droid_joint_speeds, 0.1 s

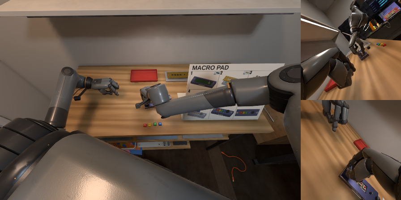R joints 90 20 -110 103 33 -43 91, 446 185 42, 1 0 -100, 71 71 0, 5, tips 18 36 123, 25 62 126, 6 53 123, -13 41 58. L joints -13 31 29 106 102 -87 -72, 420 359 66, 25 -47 -85, -40 75 -53, 0, tips 23 -44 81, 23 -47 124, 6 -44 75, -13 -41 67. Torso joints 636. Head 22 56. Camera 117 26 598, 52 21 -83, 37 -93 0

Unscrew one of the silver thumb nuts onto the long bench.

[0.34, 0.04, -0.32, -0.18, 0.41, 1.24, -1.16, 1.00, 0.000, 0.000, 0.000, 0.000, 0.000, 0.000, 0.000, 0.000, 0.000, -0.001, 0.014, -0.008, 0.00, 0.00, 0.00, 0.01, 0.00, 0.00, 0.01, 1.00, 0.000, 0.000, 0.000, 0.000, 0.000, 0.000, 0.000, 0.000, 0.000, 0.000, 0.000, 0.000, 0.000, 0.00, 0.00]
